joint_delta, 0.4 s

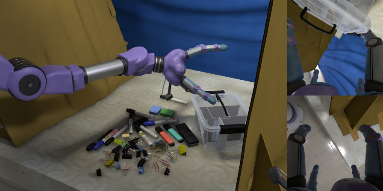R joints 0 57 104 94 -96 94, 536 -473 143, 26 17 -95, 59 -81 2, 195, tips 0 -110 179, 109 0 179, 0 109 179, -109 0 179. L joints 44 -4 42 86 -43 -87, 921 49 217, 76 -62 -18, 4 32 -95, 195, tips 0 110 179, 146 0 158, 0 -110 179, -146 0 158. Camera 57 -548 708, 58 64 -50, 74 -67 0

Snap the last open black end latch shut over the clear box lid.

L469512570467478565499t500500500i500500500m500500500r500500500
